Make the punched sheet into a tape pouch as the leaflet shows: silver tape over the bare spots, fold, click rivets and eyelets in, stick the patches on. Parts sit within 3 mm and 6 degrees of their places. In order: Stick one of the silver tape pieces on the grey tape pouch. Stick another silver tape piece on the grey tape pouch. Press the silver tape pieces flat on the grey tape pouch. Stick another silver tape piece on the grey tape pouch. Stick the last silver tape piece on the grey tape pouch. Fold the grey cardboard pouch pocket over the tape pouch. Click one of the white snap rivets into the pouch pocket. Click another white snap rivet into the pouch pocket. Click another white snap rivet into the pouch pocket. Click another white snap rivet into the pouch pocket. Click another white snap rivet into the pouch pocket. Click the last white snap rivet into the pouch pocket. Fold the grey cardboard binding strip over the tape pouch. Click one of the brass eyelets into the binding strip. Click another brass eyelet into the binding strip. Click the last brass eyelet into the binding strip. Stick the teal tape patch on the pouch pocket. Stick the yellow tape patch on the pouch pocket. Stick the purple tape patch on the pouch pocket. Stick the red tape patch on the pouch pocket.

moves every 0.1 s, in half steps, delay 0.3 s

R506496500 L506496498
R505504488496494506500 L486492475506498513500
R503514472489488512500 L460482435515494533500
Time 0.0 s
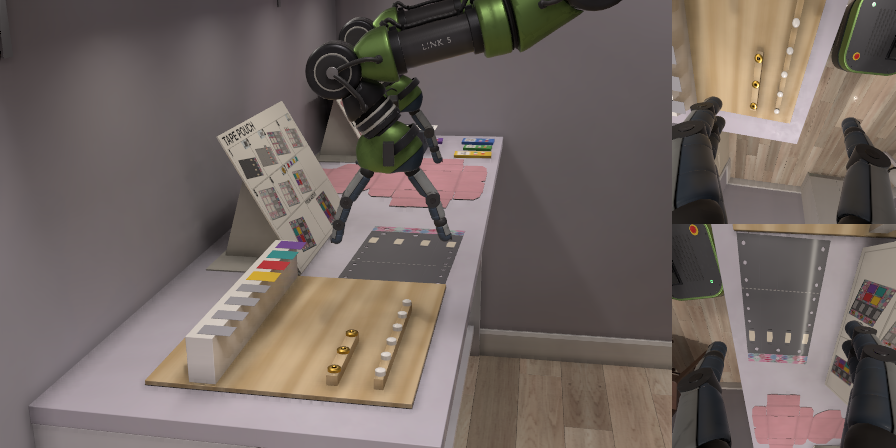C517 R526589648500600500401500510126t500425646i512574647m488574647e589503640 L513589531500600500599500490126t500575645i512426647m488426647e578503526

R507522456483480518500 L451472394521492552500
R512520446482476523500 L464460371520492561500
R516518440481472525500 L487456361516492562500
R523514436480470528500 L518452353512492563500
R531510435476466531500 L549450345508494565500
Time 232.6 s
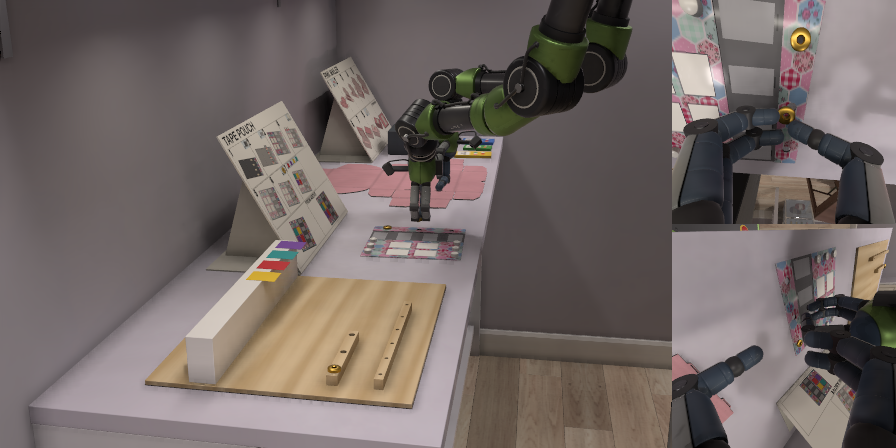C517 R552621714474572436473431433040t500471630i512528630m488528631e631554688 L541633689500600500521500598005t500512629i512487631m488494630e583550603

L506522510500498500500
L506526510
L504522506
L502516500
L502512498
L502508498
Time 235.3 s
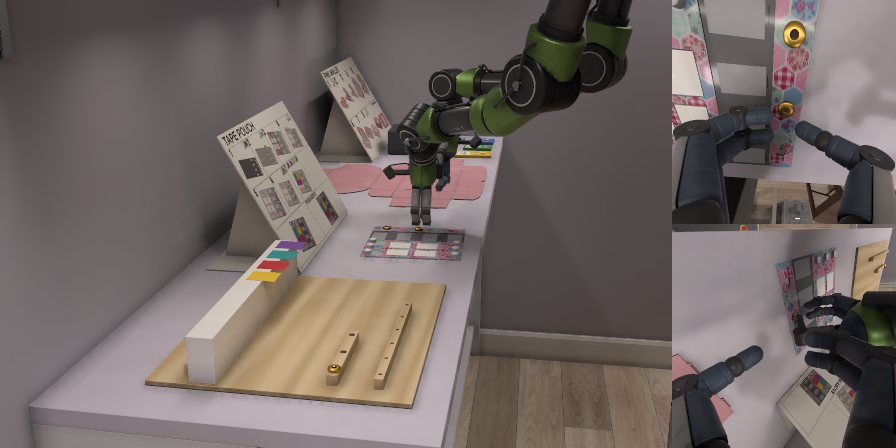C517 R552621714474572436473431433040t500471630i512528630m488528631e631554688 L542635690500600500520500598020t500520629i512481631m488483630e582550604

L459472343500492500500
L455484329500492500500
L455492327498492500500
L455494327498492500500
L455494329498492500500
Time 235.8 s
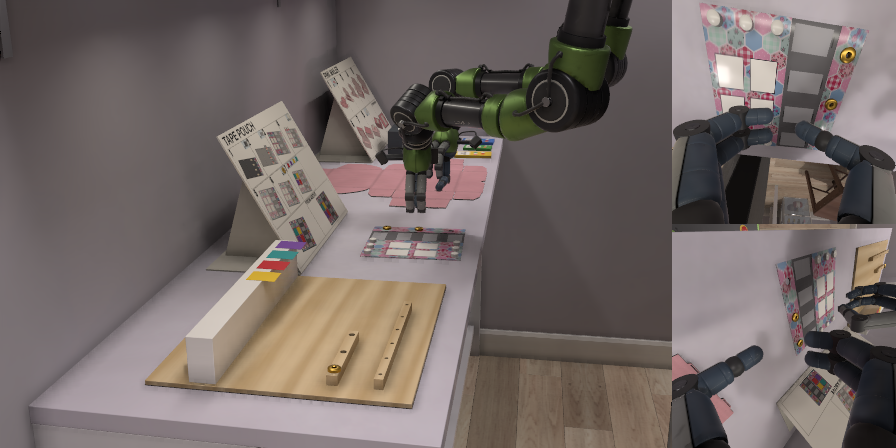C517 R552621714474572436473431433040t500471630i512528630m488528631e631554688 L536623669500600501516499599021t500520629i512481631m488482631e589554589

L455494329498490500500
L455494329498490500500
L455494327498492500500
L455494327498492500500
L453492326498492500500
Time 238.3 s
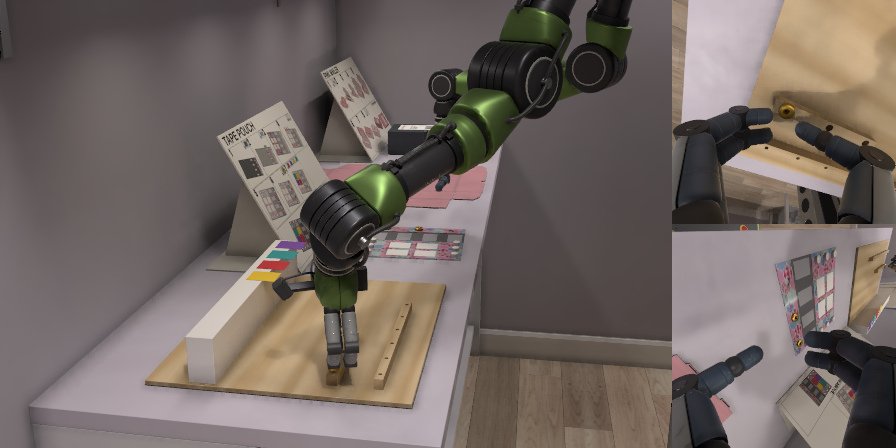C517 R552621714474572436473431433040t500471630i512528630m488528631e631554688 L494631515501600500489500599021t500520629i512481631m488482631e559540546

hold
hold
hold
hold
hold
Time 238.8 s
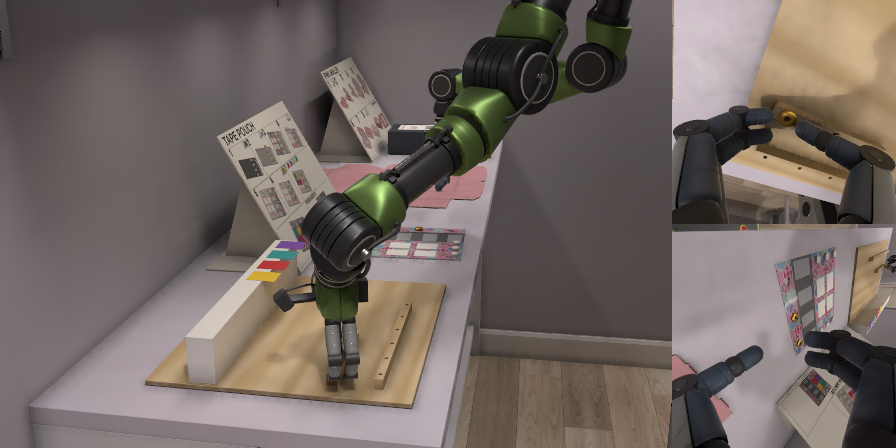C517 R552621714474572436473431433040t500471630i512528630m488528631e631554688 L494634515500600500489500599021t500520629i512481631m488482631e557538545

hold
hold
L504498504
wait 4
L502496502t500496500i500505500m500505500
L502496504
Lt500495500i500505500m500505500
Lt500495500i500505500m500505500
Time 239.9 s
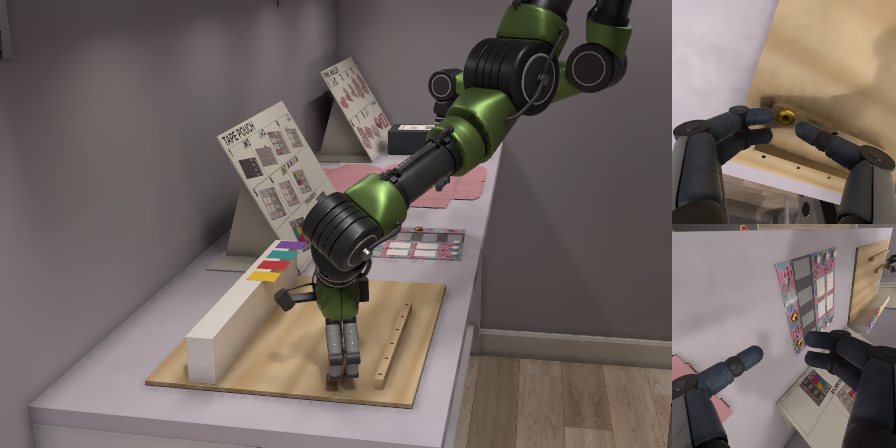C517 R552621714474572436473431433040t500471630i512528630m488528631e631554688 L495634516500600500489500599021t500520629i512481631m488482631e557539545

Lt500496500i500501500m500505500
Lt500495500m500505500
Lt500495500i500500499m500505500
Lt500495500m500505500
Lt500499500m500500499
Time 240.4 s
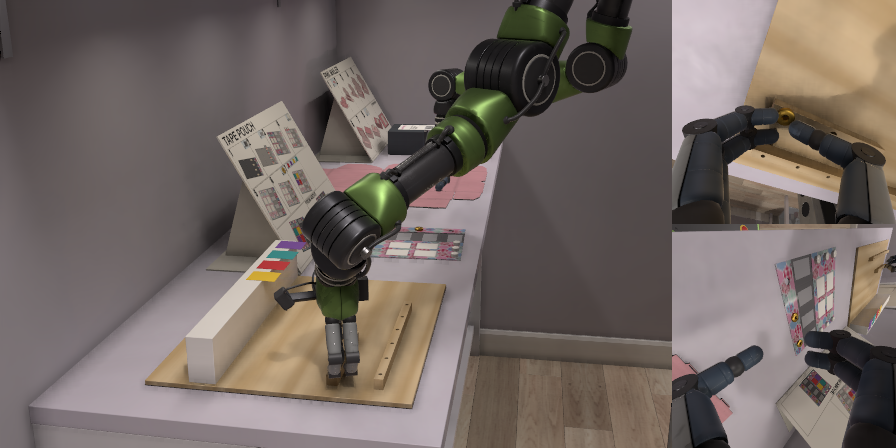C517 R552621714474572436473431433040t500471630i512528630m488528631e631554688 L495634516500600500489500599008t500513629i512486631m488489631e558539546

Lt500498498i500504499m500500499
Lt500498497i500505498m500501498
Lm500501499
Lt500496498m500502500
Li500504499m500501500
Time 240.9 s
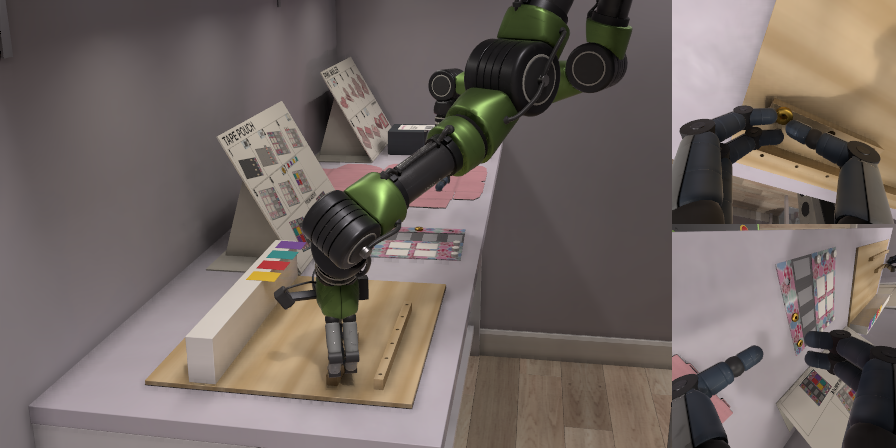C517 R552621714474572436473431433040t500471630i512528630m488528631e631554688 L495634516500600500489500599004t500511629i512485631m488493630e558539546

L502496500
L502492500
L502482500
L502470502t500498499i500504498m500499500
L508448514
L517434537500502500500
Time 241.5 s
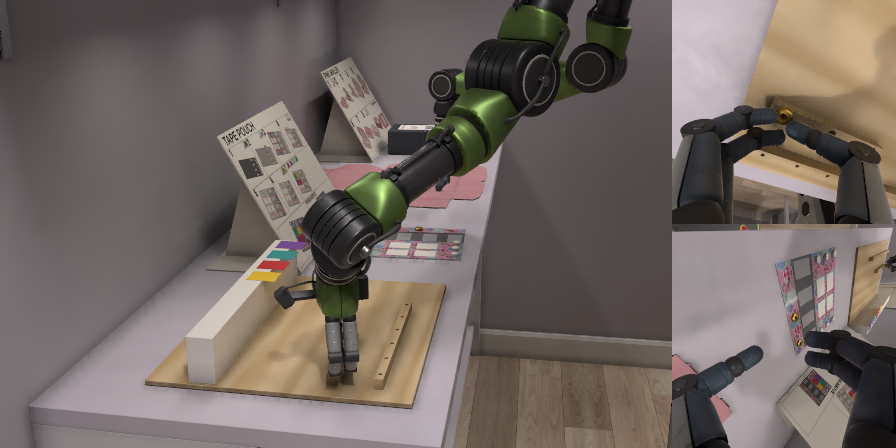C517 R552621714474572436473431433040t500471630i512528630m488528631e631554688 L495634516500600500489500599003t500510629i512485632m488495629e558539546

L533440583500504500500t500499499
L550462628500508500500
L563484660500508500500t500498499
L567494670500510500500t500497499i500504498m500501500
L567498672502508500500t500496498
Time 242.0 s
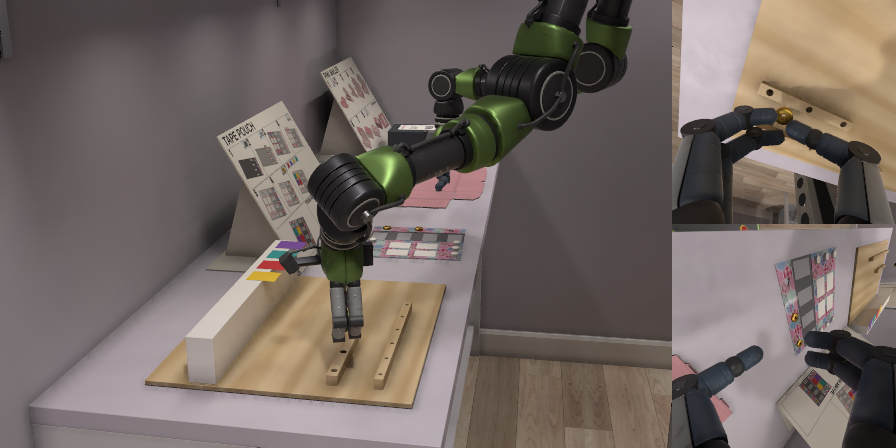C517 R552621714474572436473431433040t500471630i512528630m488528631e631554688 L497623524500600500490500600004t500511629i512485631m488494629e566546553

L567500672502510500500i500505498
L567500670502508500500
L567500670502510500500
L567500670502508500500m500501500
L567500670502508500500
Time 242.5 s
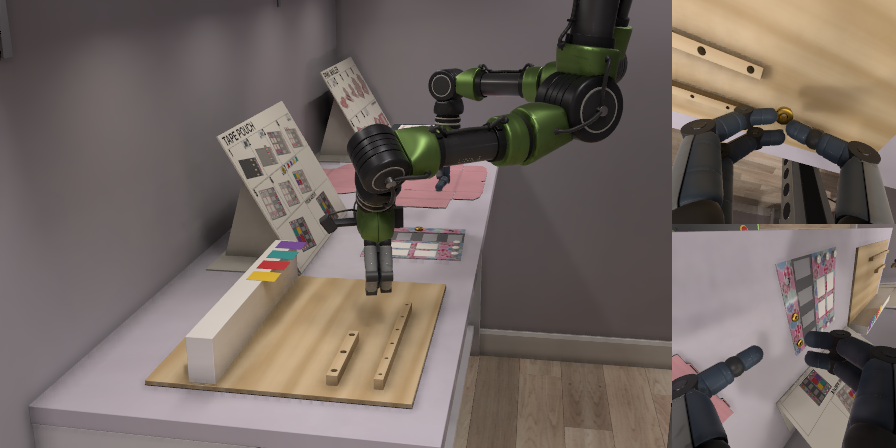C517 R552621714474572436473431433040t500471630i512528630m488528631e631554688 L511622561500600499497501600003t500510629i512485631m488495629e589554573

L567500668502508500500
L567500668502510500500
L567502668504510500500
L567502670504508500500
L567502670504508500500
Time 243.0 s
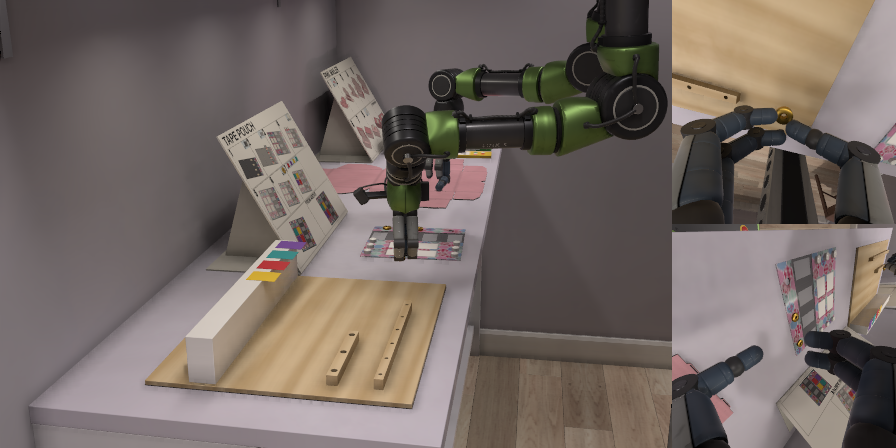C517 R552621714474572436473431433040t500471630i512528630m488528631e631553688 L525622598501600498503502600003t500510629i512485631m488496629e609555578

L567500670504508500500
L565500670504510500500
L565500672504510500500
L565500672504508500500
L567500672502508500500i500506497
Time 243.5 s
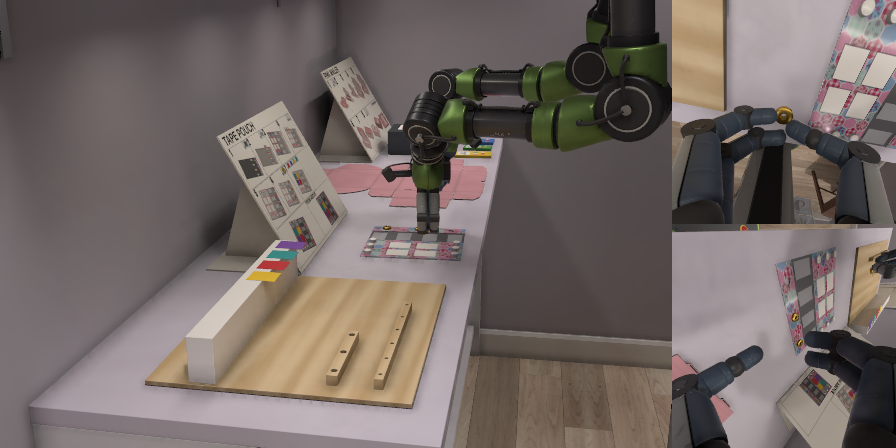C517 R552621714474572436473431433040t500471630i512528630m488528631e631553688 L539622635500600498510502599003t500510629i512485631m488496629e610554572

L565504668502508500500
L561510658502508500500
L550528626504508500500
L535546587
L519554547
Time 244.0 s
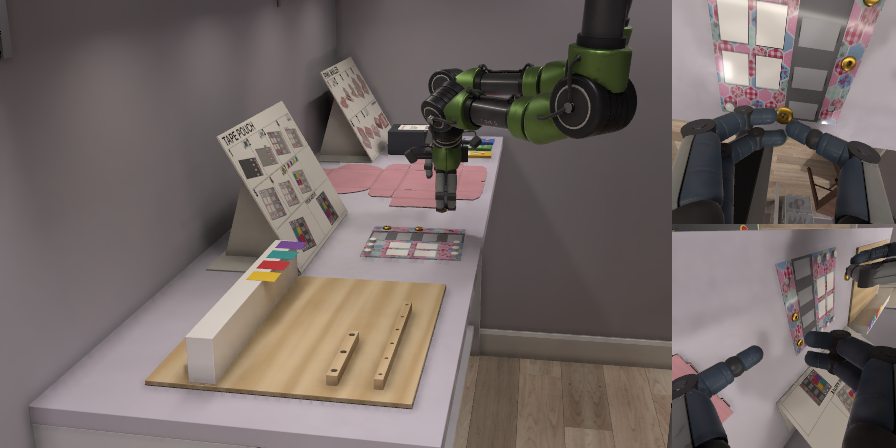C517 R552621714474572436473431433040t500471630i512528630m488528631e631554688 L553622672500600498517502599003t500510629i512485631m488496629e597555581

L507550520
L502532504
L502516498t500497499
Lt500498500i500505498m500499501
hold
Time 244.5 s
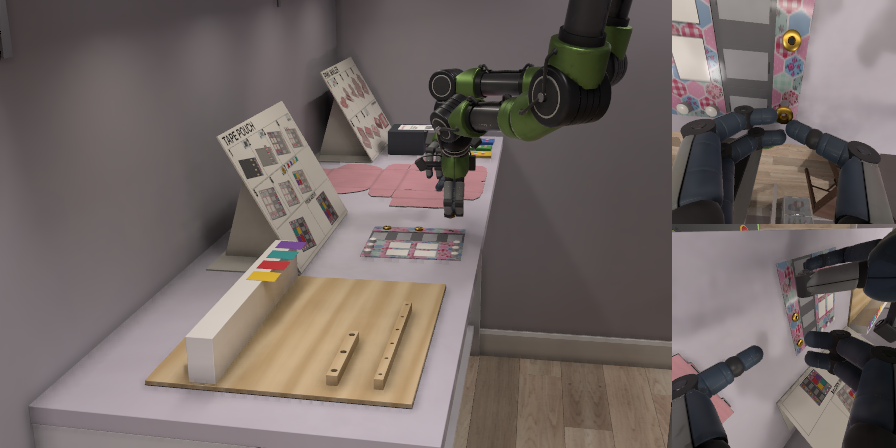C517 R552621714474572436473431433040t500471630i512528630m488528631e631554688 L558632687500600500520501598003t500510629i512485631m488496629e591553594

Lt500498499i500504498
Lm500499500
hold
hold
hold
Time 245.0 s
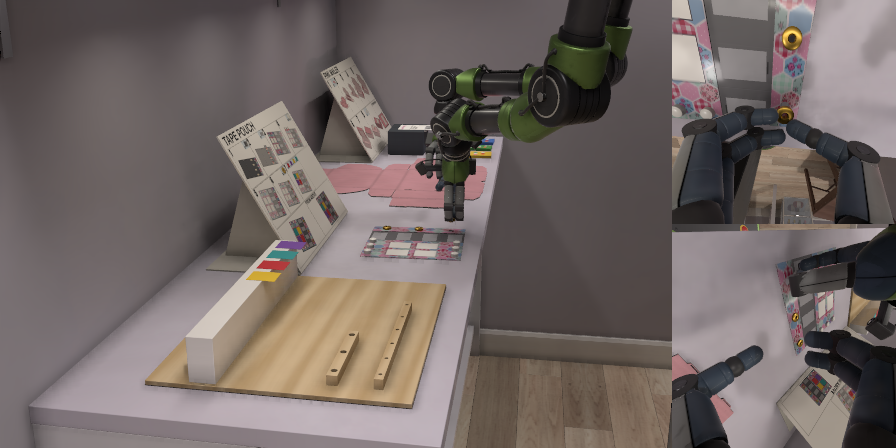C517 R552621714474572436473431433040t500471630i512528630m488528631e631554688 L559633687500600500520500598003t500511630i512486631m488494630e591553595

hold
L500500496500502500500
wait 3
L502510498
L504520496500502500500
L504526496
L504524498
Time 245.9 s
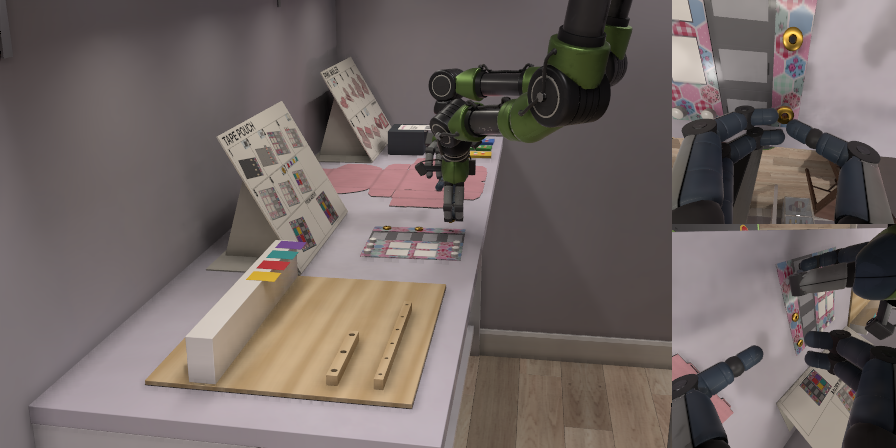C517 R552621714474572436473431433040t500471630i512528630m488528631e631554688 L558633687500600500520500598004t500511630i512486631m488494630e591553595

L502518500
L502512500
L502508498
L502506498
hold
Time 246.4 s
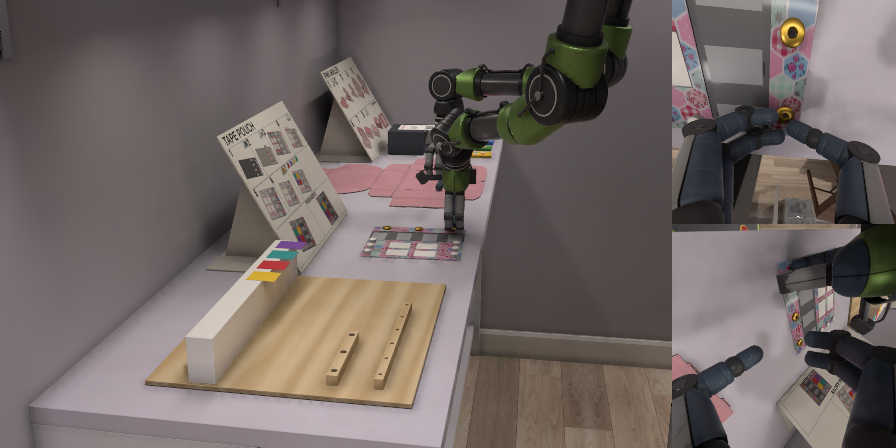C517 R552621714474572436473431433040t500471630i512528630m488528631e631554688 L559639687500600500521500598004t500511630i512486631m488494630e591553596

hold
Lt500497498
Li500505498m500501499
Lt500496498
Li500506498
hold
Lt500497499i500504499
L502502496t500499499i500502499
L502500496t500501500i500499500m500499500
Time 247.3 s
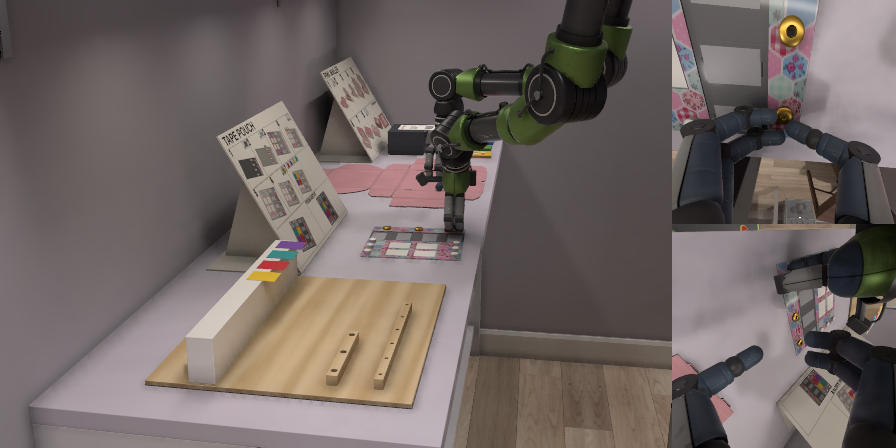C517 R552621714474572436473431433040t500471630i512528630m488528631e631553688 L559639687500600500521500598003t500511629i512485631m488495629e590553597

Lt500502500i500498500m500497500
L502498496t500504500i500496500m500496500
L500494498t500505500i500495500m500495500
L500488498t500508500i500495500m500490501
L500476498t500506500i500498500m500491501
L500464494i500501500m500493501
L497450478t500501500
L491444456
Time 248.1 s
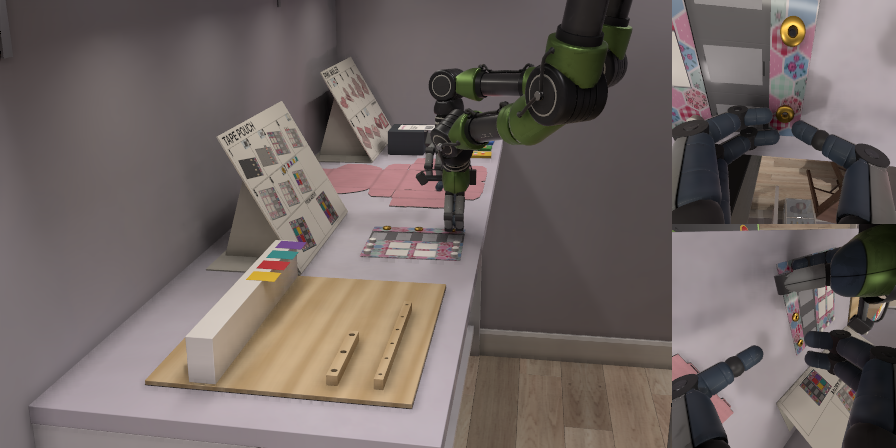C517 R552621714474572436473431433040t500471630i512528630m488528631e631554688 L559638687500600500521500598017t500518629i512480631m488487630e591553596

L485446419
L479456395
L483472413
hold
L498496486
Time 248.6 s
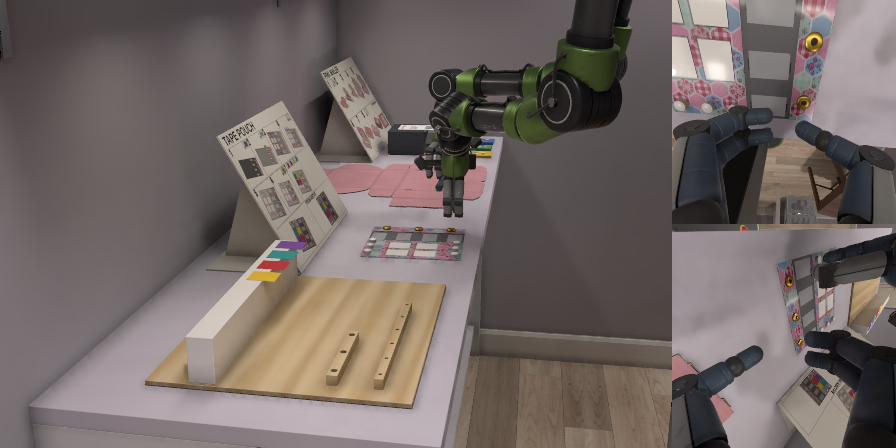C517 R552621714474572436473431433040t500471630i512528630m488528631e631554688 L557628678500600500521500598021t500520629i512481631m488482630e594554588

L500500498
hold
hold
hold
Lt500502502i500498502m500497502
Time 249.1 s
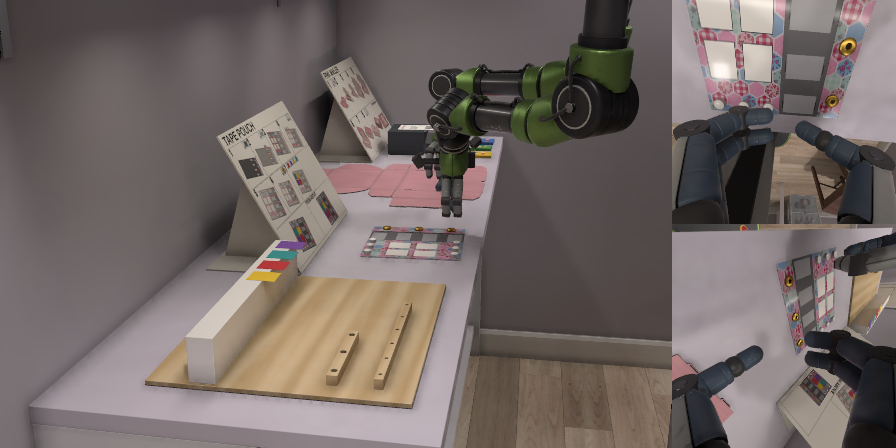C517 R552621714474572436473431433040t500471630i512528630m488528631e631553688 L555625669500600500521500598021t500520629i512481631m488482630e598555580

Lt500514512i500487511m500486512
Lt500534518i500467517m500466518
Lt500546513i500458513m500458513
Lt500538504i500464505m500464505
hold
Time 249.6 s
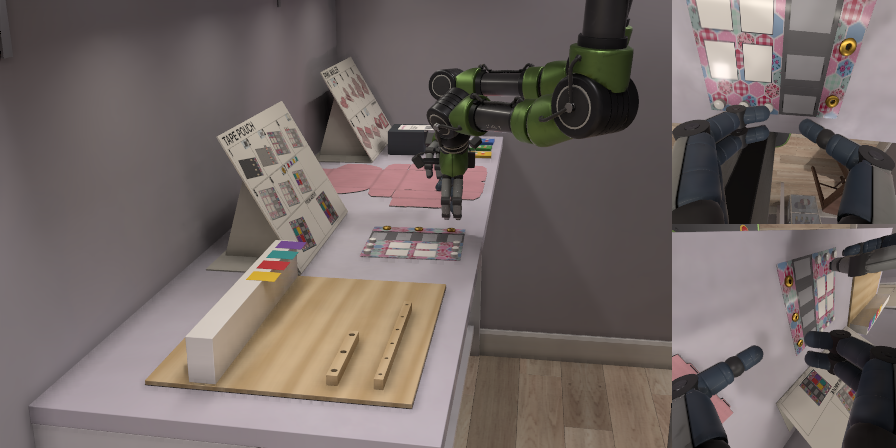C517 R552621714474572436473431433040t500471630i512528630m488528631e631554688 L555625669500600500521500598038t500529638i512473639m488473639e598555581

Lt500510498i500487498m500487498
Lt500504499
hold
R492494486498500500500t500492506i500509506m500509506 L494498490498502500500t500491500i500509500m500508500
R477484459496500498500t500483516i500513515m500513515 L481496473496506500500t500488500i500512500m500511500
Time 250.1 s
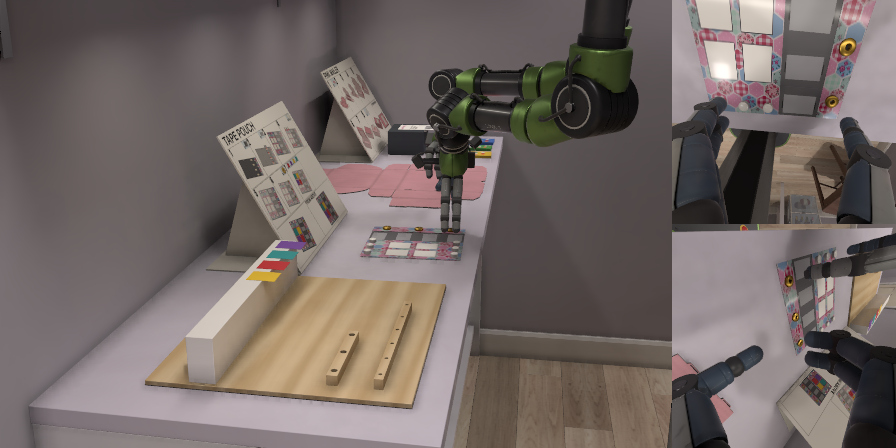C517 R552621714474572436473431433040t500471630i512528630m488528631e631554688 L555625670500600500521500598126t500574646i512429647m488429647e598555581

R460474433494498496500t500477515i500520514m500519514 L462494449486518504500t500489500i500511500m500511500
R449468412492496494500t500478509i500526509m500526509 L440492424472536509500t500489499i500510499m500510499
R441464404488496494500t500476502i500523503m500523503 L425490406459554517500t500489499i500511499m500510499
R439464400486496494500t500480500i500523500m500523500 L415488393451564524500t500489500i500511500m500510500
R437470400486496492500m500515500 L412488385449570530500t500488500i500512500m500512500
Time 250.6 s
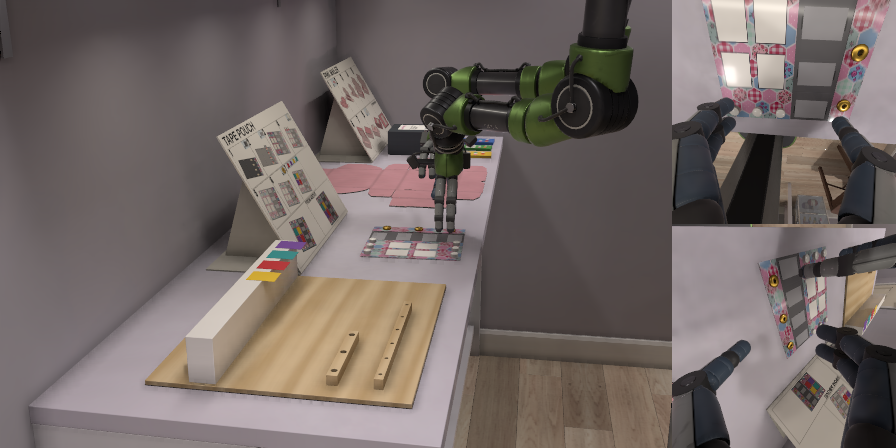C517 R547618707475571434472430435078t500450645i512546645m488546645e630553688 L551625664499600495527505596106t500563646i512439647m488439647e597555580

R439482398486496492500t500493500i500508500 L410488381451572536500t500487500i500512500m500512500
R437494396486494492500t500497500m500502500 L412488379455572541500t500488500i500512500m500511500
R439508396486494492500 L412490377461572547500t500488500i500512500m500512500
R439516396488494492500 L412490379464570551500t500488500i500512500m500512500
R439522398488496492500 L414492379470570553500t500488500i500512500m500512500
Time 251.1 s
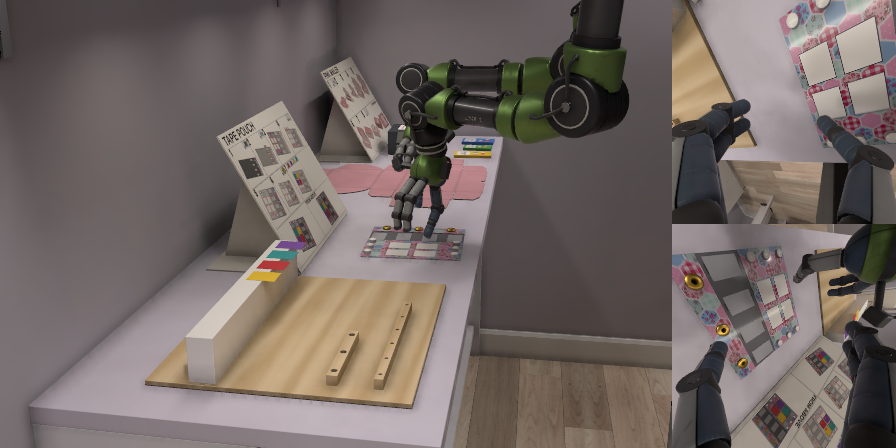C517 R534612685482566427470426440126t500426646i512574646m488574647e621552687 L531623640469590470563543565070t500544645i512457647m488456647e595555582

R443522406490496494500 L416492383476566553500t500488500i500512500m500512500
R451518418492498496500 L421492391484564552500t500489500i500511500m500512500
R466512441496498498500 L427492404489558548500t500497499i500503499m500503499
R483506467 L435494418493552544500t500498500i500503500m500503500
L438496434497544540500t500498500m500502500
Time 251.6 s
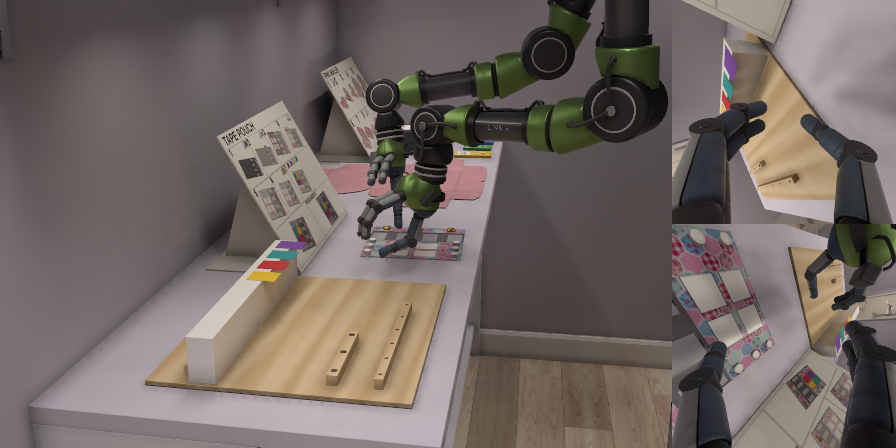C517 R520616663489560421467422446126t500425646i512574647m488574647e605546685 L511621614426564480561577518034t500526646i512475647m488474647e607555572

L442500448499540536500t500494499i500504499m500505499
L441502462501536532500t500499500i500501500m500501500
L439506474503532530500t500497499i500503499m500503499
L440506486503526524500t500501501i500500501m500501501
L446506496t500498500i500501500m500501500
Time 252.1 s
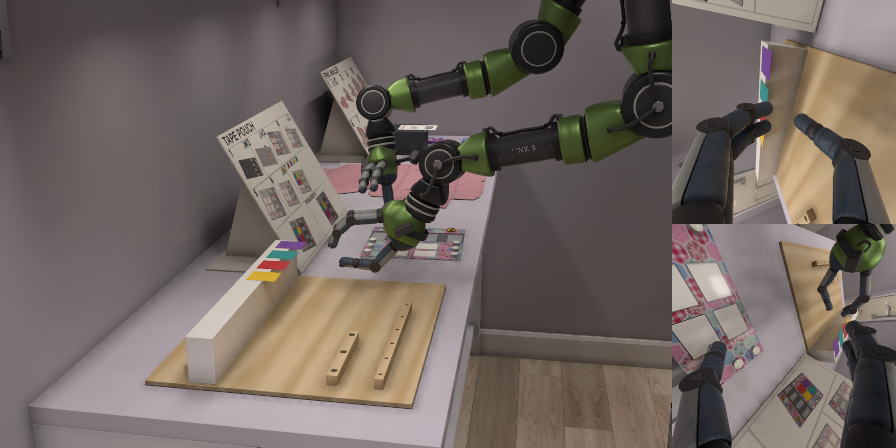C517 R517617657490559420467422447126t500425646i512574647m488574647e598542683 L496620599408539509538592497022t500519645i512480646m488480646e618553571

L462504501t500502501i500500501
R502498500 L480502503500502502500t500501500
hold
hold
hold
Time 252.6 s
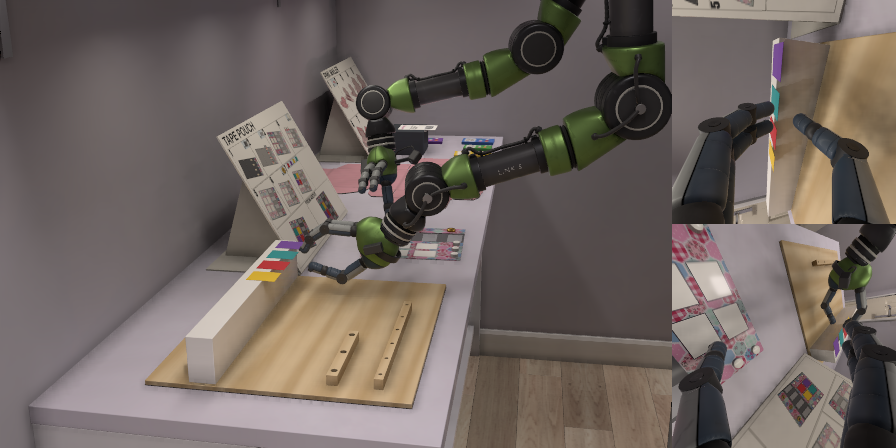C517 R517617657490559420467422447126t500425646i512574647m488574647e598542683 L484621597406526522526596494021t500519645i512481647m488481646e611554576

hold
hold
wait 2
L504498502
hold
hold
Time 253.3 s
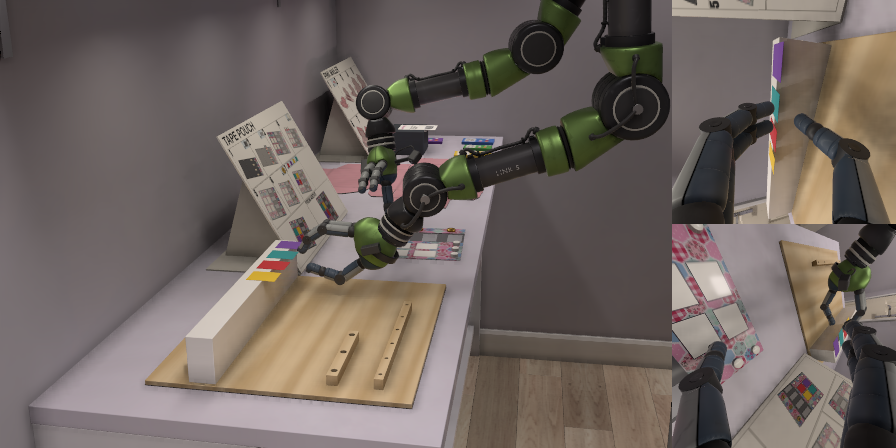C517 R517617657490559420467422447126t500425646i512574647m488574647e598542683 L483621597406526523525597494022t500520645i512481647m488481646e610555576

hold
L482498505t500497500i500505499m500503500
L462500509t500496500i500506499m500504500
L456498511t500496500
L468500509t500496500i500505500m500504500
L484498505t500496500i500504500m500504500
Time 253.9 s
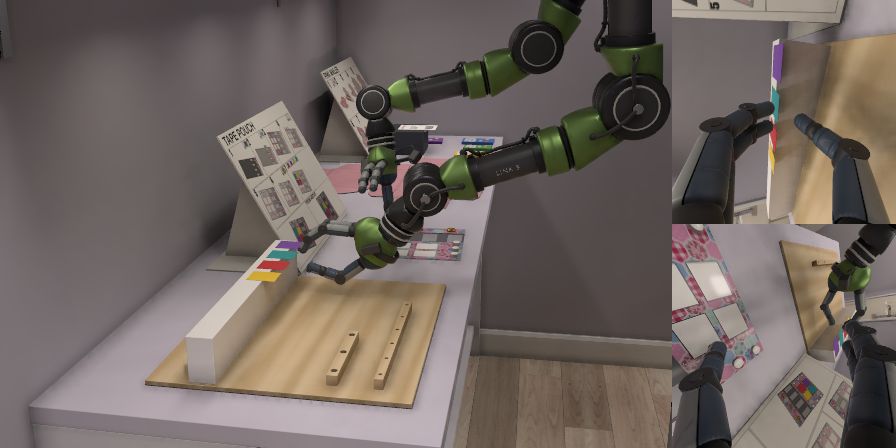C517 R517617657490559420467422447126t500425646i512574647m488574647e598542683 L483621598406526523525597494020t500519645i512482647m488482646e610555576

Lt500496500i500504500m500504500
Lt500496500i500504500m500504500
Lt500496500i500504500m500504500
Lt500496500i500504500m500504500
Lt500496500i500504500m500504500
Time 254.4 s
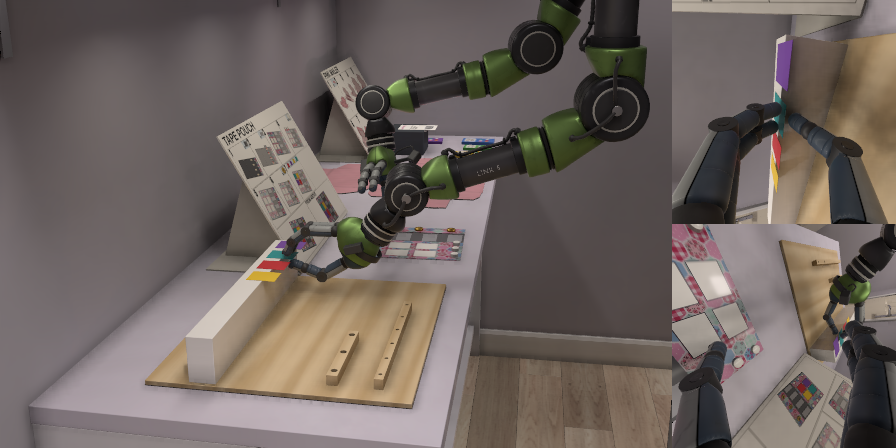C517 R516617657490559420467422447126t500425646i512574647m488574647e598542683 L476621599406526523525597494007t500513645i512489646m488488646e603555577

Lt500496500m500504500
Lt500499500i500501500m500500499
Lt500499499i500502499m500501499
hold
Lt500497499i500503499m500502500
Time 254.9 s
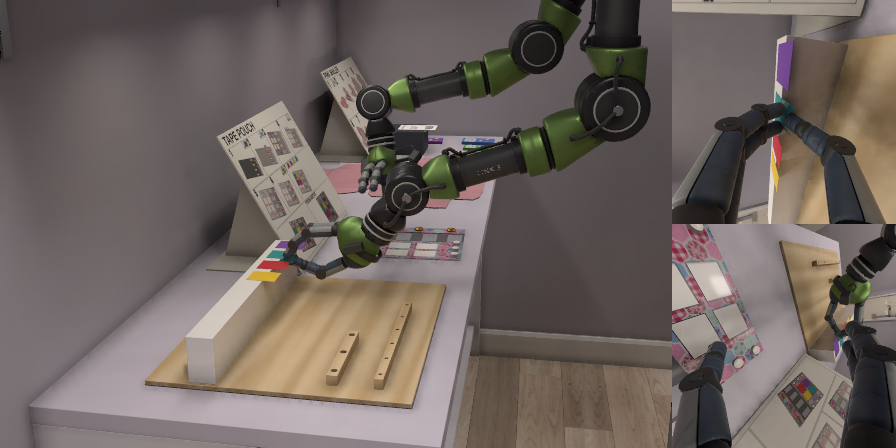C517 R517617657490559420467422447126t500425646i512574647m488574647e598542683 L476621599406526523525597494000t500508645i512493647m488493647e603555577

L502498500t500498499i500502499m500501500
L502490500t500499500i500501500
L502482500t500501500i500499500m500499500
L504472500t500502500i500498500m500498500
L512466498t500502500
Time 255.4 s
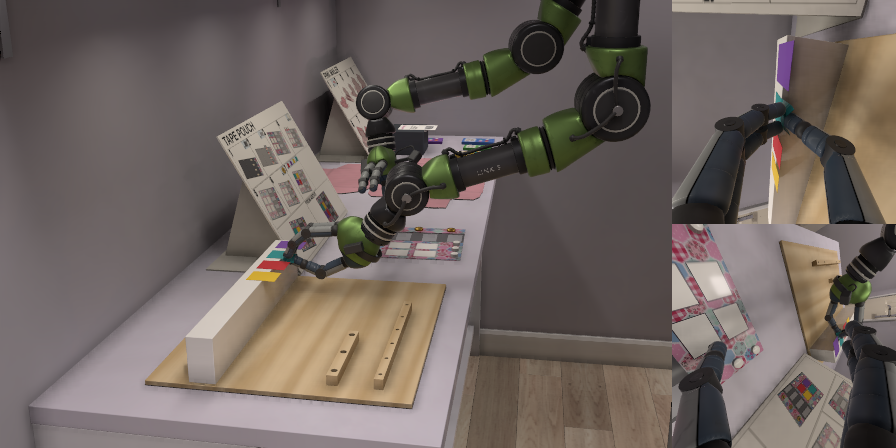C517 R517617657490559420467422447126t500425646i512574647m488574647e598542683 L476621599406526523525597494000t500507645i512493647m488493646e603555577

L542464491500498496500m500500499
L574468490498498492500m500501500
L610474513495498482500
L629480548493500474500
L627492588493498470500
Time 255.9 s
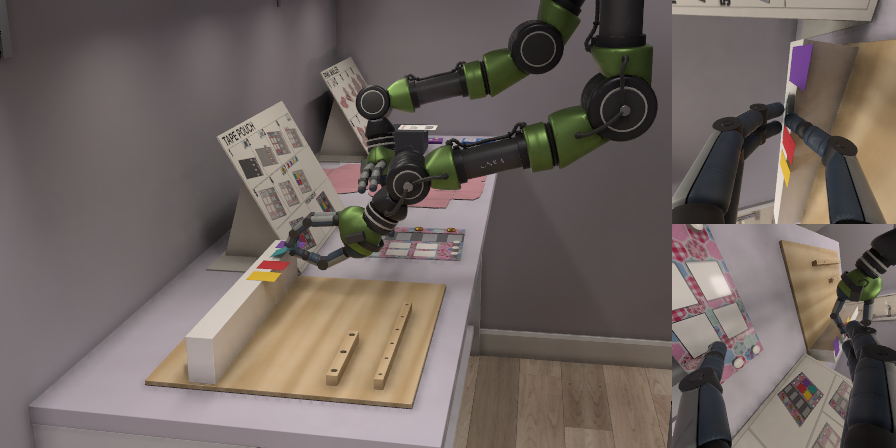C517 R517617657490559420467422447126t500425646i512574647m488574647e598542683 L478616599406527522526596494001t500509645i512491647m488491646e607555577

L612504616493498468500
L600512635493498468500
L592516643493500466500
L587524647493500466500
L582530645493500466500
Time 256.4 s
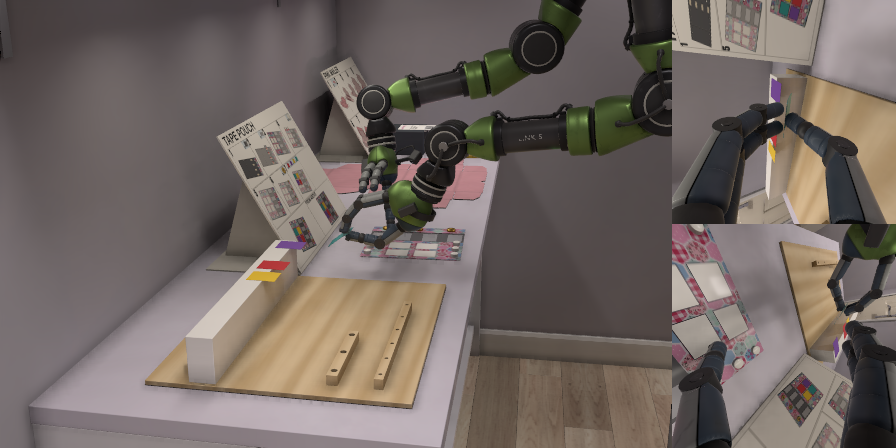C517 R517617657490559420467422447126t500425646i512574647m488574647e598542683 L503613611413545519544589490001t500510645i512491647m488492646e621552568

L566538632493500470500
L550542616495500474500
L529542589497500480500
L516540565
L505538536
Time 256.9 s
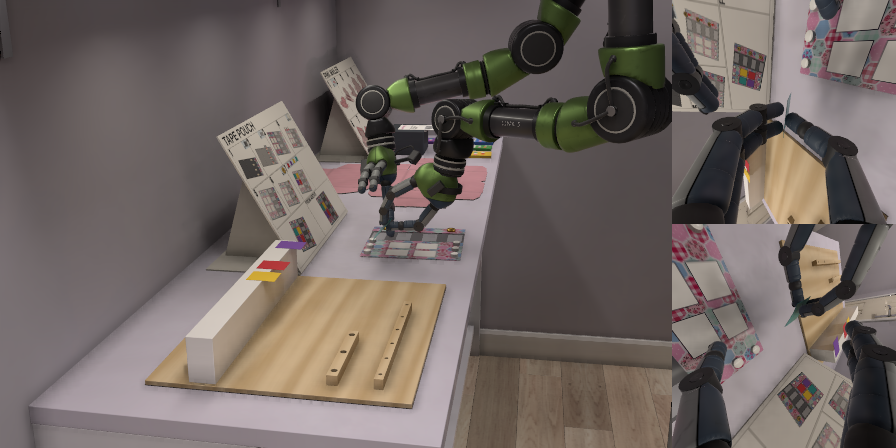C517 R517617657490559420467422447126t500425646i512574647m488574647e598542683 L522619641426565515564576486001t500510645i512491647m488492646e606554569

L501538516
L508534502500500496500
L516532497
L518526497500500494500
L516522497500500494500
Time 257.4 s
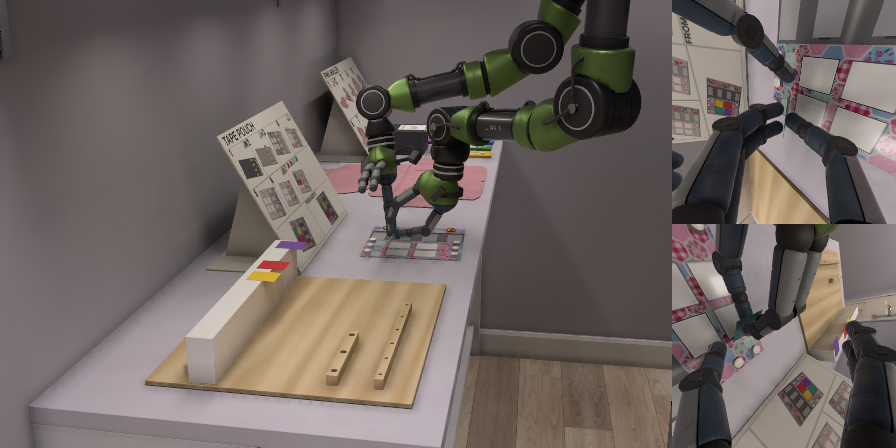C517 R517617657490559420467422447126t500425646i512574647m488574647e598542683 L525628654432572514570570485001t500510645i512491647m488492646e598555579

L510514498
hold
hold
hold
hold
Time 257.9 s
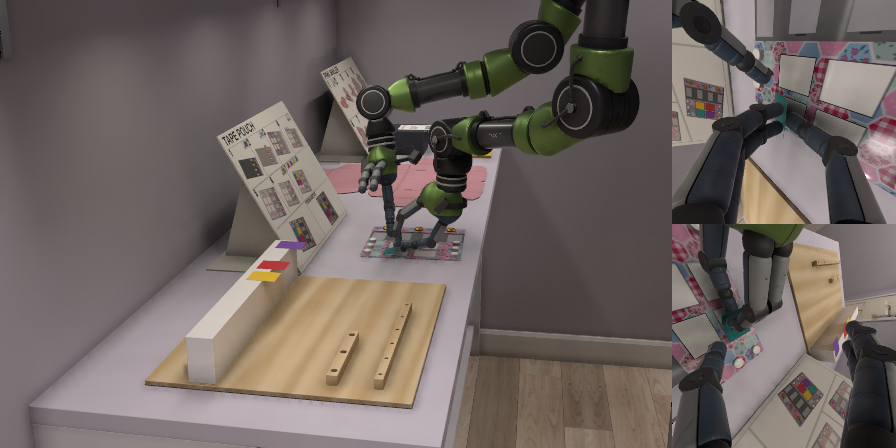C517 R517617657490559420467422447126t500425646i512574647m488574647e598542683 L528634654434574513573567485001t500510645i512491647m488492646e598555580

hold
hold
hold
R499502474
R498506450500498500500
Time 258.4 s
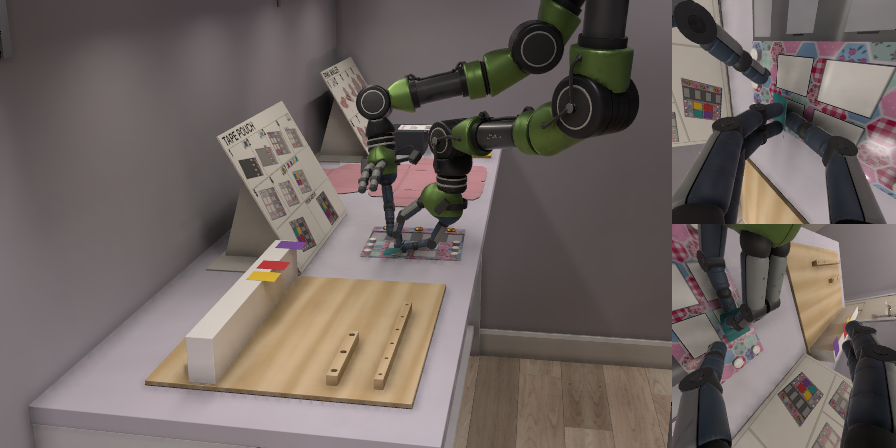C517 R517617657490559420467422447126t500425646i512574647m488574647e598542683 L528634654435574513573567486001t500510645i512491647m488492646e598555580

R496510436
R498512442500498500500
R501518464
R502522484
R502522496 Lt500499499
